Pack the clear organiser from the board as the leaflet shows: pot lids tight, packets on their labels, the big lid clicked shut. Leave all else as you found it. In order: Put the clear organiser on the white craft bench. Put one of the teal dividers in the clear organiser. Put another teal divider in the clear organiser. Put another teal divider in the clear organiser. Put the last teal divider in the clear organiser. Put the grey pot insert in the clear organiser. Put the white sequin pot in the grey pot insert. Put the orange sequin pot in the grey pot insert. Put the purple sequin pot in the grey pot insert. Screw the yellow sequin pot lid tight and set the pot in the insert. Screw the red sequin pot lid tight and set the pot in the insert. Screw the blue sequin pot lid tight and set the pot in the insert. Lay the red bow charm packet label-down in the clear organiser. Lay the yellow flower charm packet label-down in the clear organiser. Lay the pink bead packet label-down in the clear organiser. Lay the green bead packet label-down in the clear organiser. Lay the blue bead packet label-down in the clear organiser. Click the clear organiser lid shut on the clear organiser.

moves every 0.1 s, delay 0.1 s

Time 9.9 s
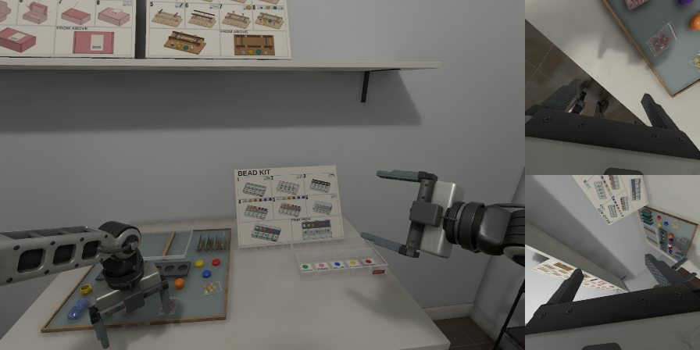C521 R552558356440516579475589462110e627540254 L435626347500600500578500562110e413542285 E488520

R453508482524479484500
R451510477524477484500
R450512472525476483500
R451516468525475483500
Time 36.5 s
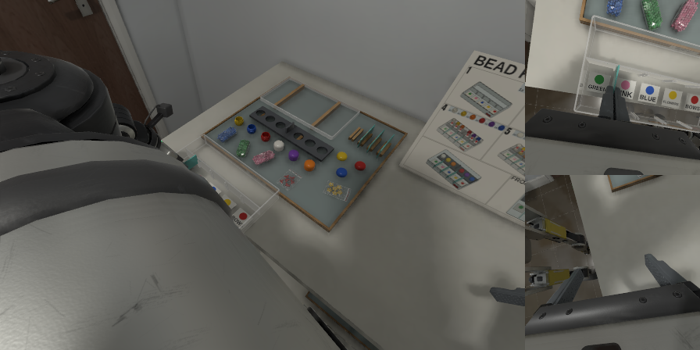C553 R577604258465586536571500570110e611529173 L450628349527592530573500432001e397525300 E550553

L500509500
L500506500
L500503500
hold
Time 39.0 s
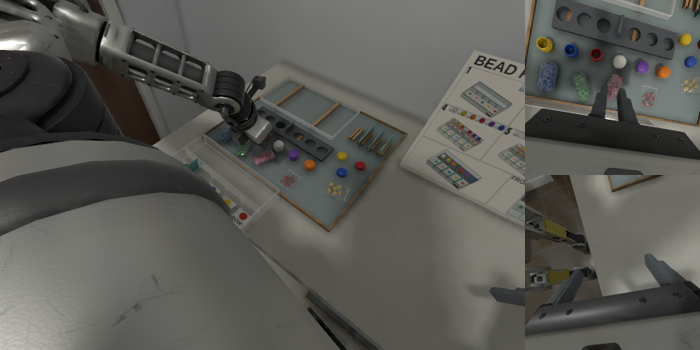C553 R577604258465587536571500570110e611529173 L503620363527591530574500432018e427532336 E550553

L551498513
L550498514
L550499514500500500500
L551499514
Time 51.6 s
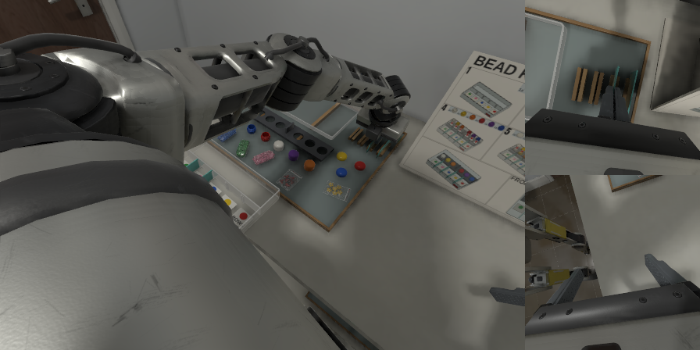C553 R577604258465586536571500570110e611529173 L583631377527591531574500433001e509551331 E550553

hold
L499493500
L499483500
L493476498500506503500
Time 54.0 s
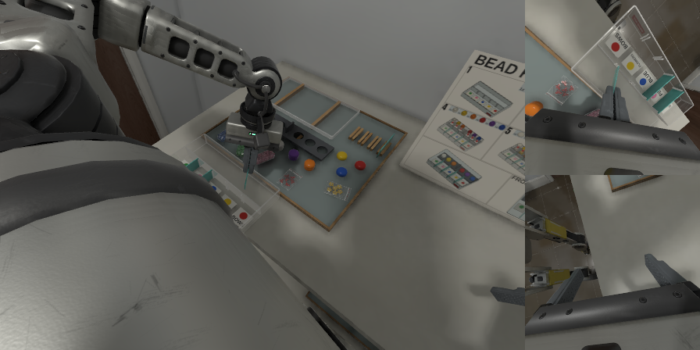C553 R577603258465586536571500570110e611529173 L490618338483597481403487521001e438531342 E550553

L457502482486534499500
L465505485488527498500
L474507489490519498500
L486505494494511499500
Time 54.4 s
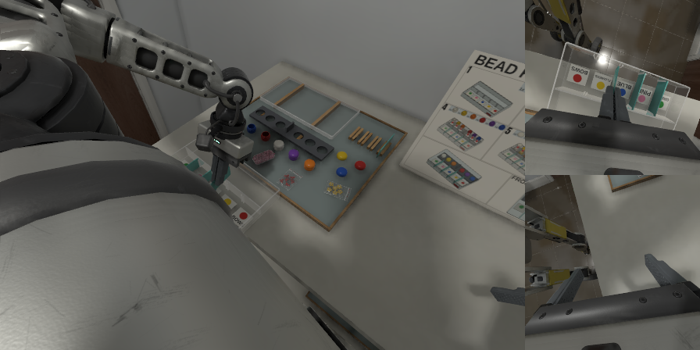C553 R577603258465586536571500570110e611529173 L473620331474593472422497563001e427532336 E550553

L495502498
hold
hold
L500506500500500501500
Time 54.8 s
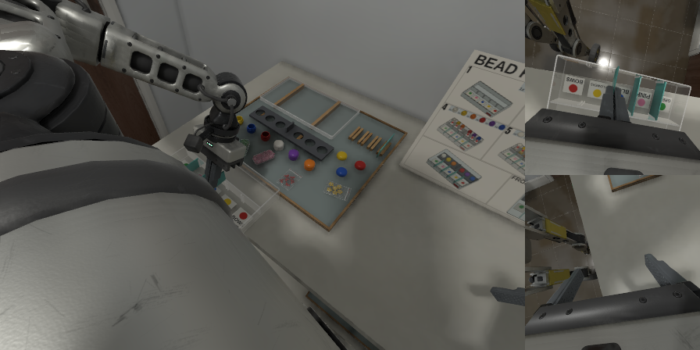C553 R577603258465586536571500570110e611529173 L470620330473592471426500568001e425532335 E550553

L500511500500501501500
L500513500
L500514500
L500515500
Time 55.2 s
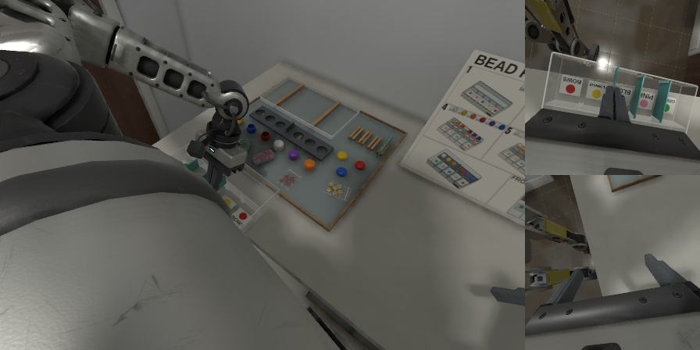C553 R577603258465586536571500570110e611529173 L470625330472591471427499568001e428533337 E550553

L500516501
L500513501
L500508500
L500504500
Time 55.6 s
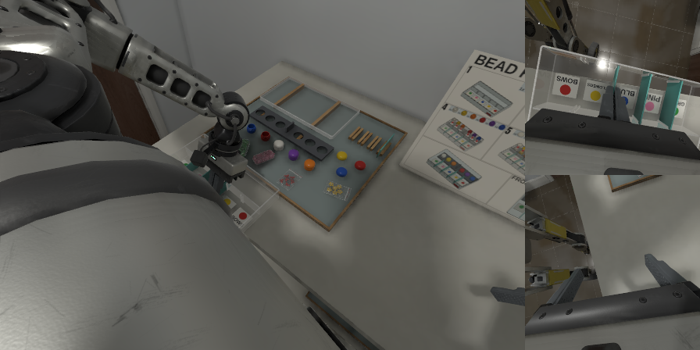C553 R577603258465586536571500570110e611529173 L470631330472591471427499568001e431534339 E550553

hold
hold
L500500500500500500500
hold
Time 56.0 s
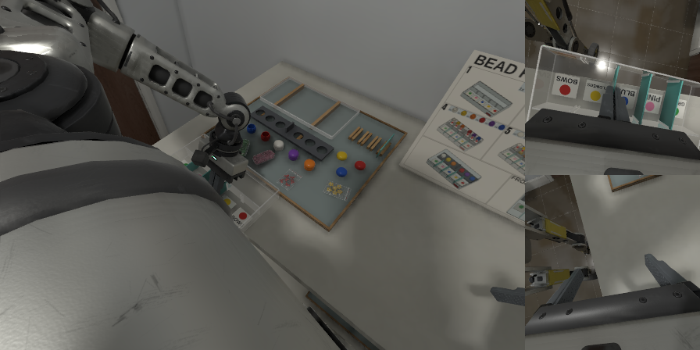C553 R577603258465586536571500570110e611529173 L470631331471591470427499568001e432534339 E550553

hold
hold
L500500500500500499517
hold
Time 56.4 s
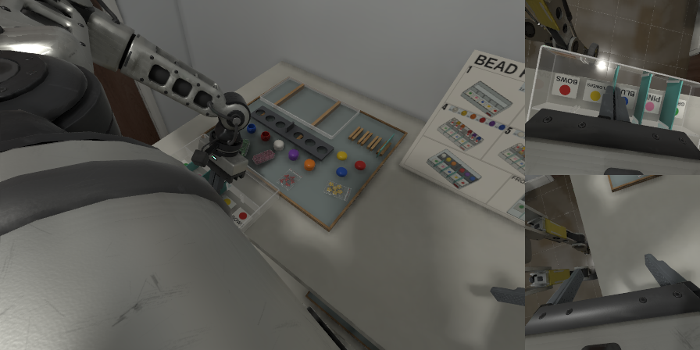C553 R576603258465586536571500570110e611529173 L470631330471591470427499568006e432534339 E550553

L500500500
hold
L500497500
L500488500501500499500
L503481501502498499500
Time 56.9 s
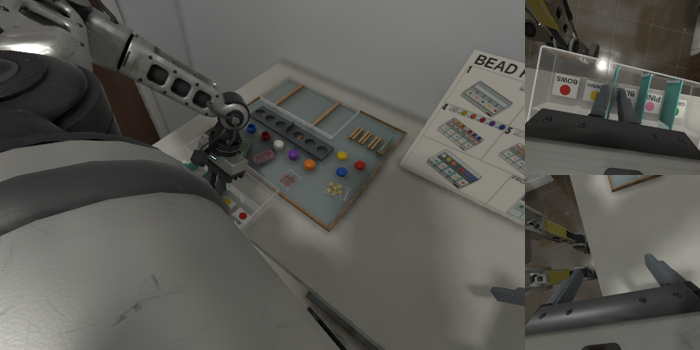C553 R577603258465586536571500570110e611529173 L470630330472591470427500568018e431534339 E550553

L510478503504493501500
L521481508507485502500
L534488512511475502500
L544494516514467502500
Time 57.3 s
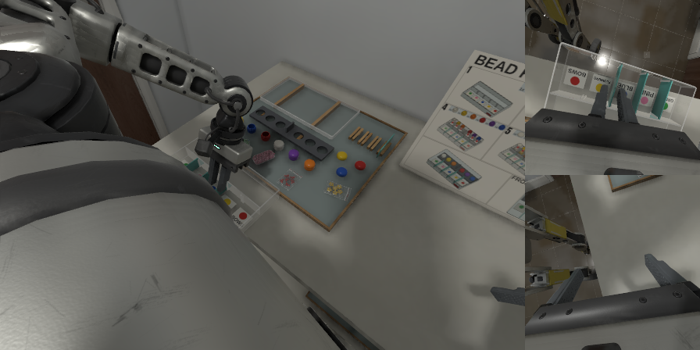C553 R577603258465586536571500570110e611529173 L475622332475593473420495559018e429532337 E550553

L549498518515464501500
L551499518514463500500
L551499518513461499500
L551500519513460498500
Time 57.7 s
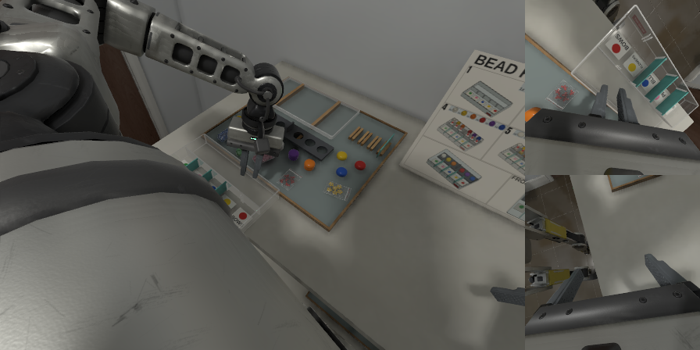C553 R577603258465586536571500570110e611529173 L495620339484597483402486510018e441533343 E550553

L551500519512461497500
L551499519511461495500
L551499519510460494500
L551499519509460493500
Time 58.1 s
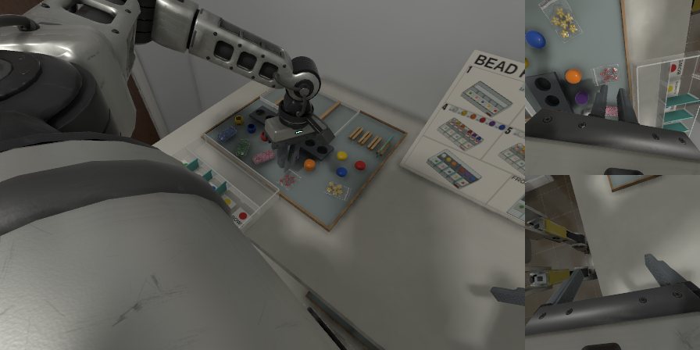C553 R577603258465586536571500570110e611529173 L518620347495600495413493452018e455534347 E550553

L551499518508460491500
L551499519507460490500
L551499519505460489500
L551498519504461488500e536504496
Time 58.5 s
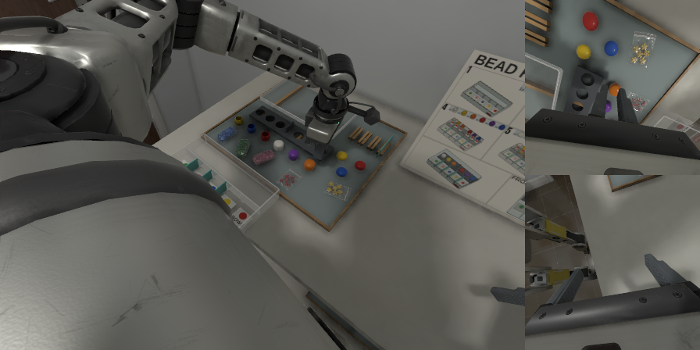C553 R577603258465587536571500570110e611529173 L540620355506600507456509411018e470537347 E550553

L551498519503461487500
L551498520503461486500
L550499519501462485500
L548499518500464484500
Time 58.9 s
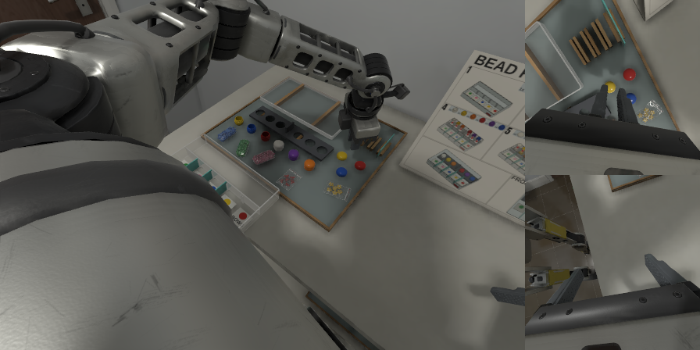C553 R577603258465586536571500570110e611529173 L562619363517597519515516402018e486540344 E550553

L546500518500466483500
L541503516500470485500
L532505513499477488500
L521506509499484491500
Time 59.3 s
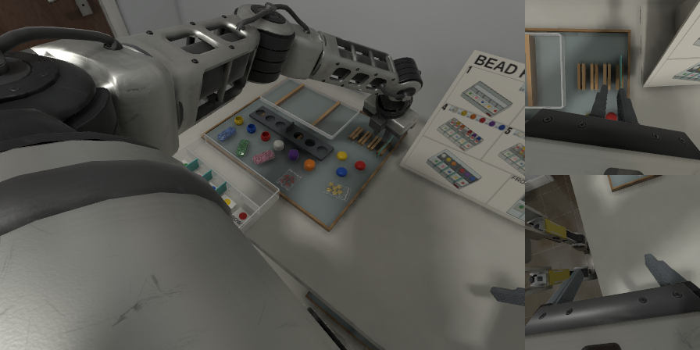C553 R577603258465587536571500570110e611529173 L582620370527592529563506422018e501545337 E550553

L509504505
L502501502
hold
hold
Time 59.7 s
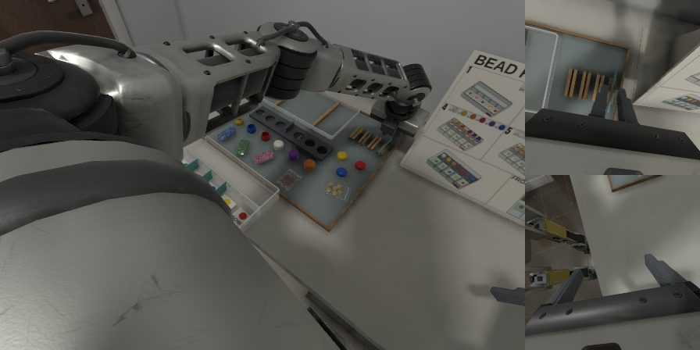C553 R577603258465586536571500570110e611529173 L588621372530590532573500432018e507548333 E550553

L500507499
L501514499500499500500
L501518499
L501517499
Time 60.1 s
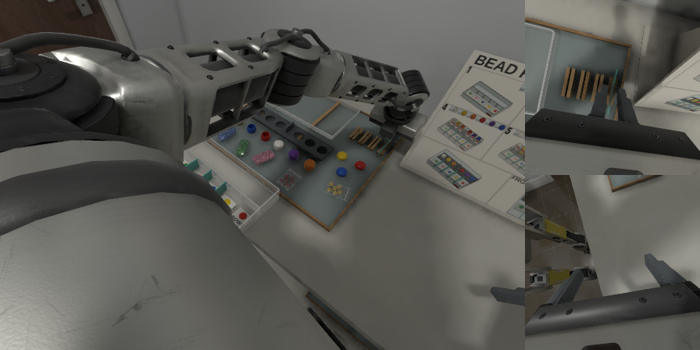C553 R577603258465586536571500570110e611529173 L588625372529590532574500433018e508550332 E550553

L500514499
L500510500
L500505500
L500502500
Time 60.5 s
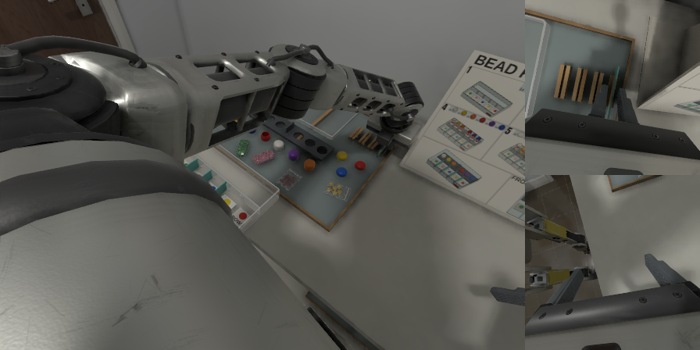C553 R577603258465586536571500570110e611529173 L588631372529590532574500433018e510553329 E550553

hold
hold
L500500500500500500482
hold
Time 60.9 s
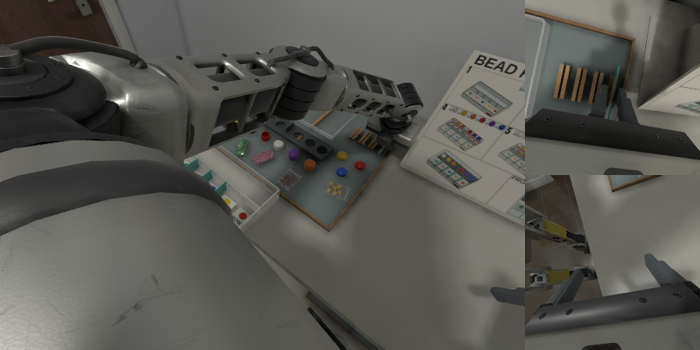C553 R577603258465586536571500570110e611529173 L588631372529590532574500433016e510554328 E550553

hold
hold
L500498500
L500490500
L499481500501501500500
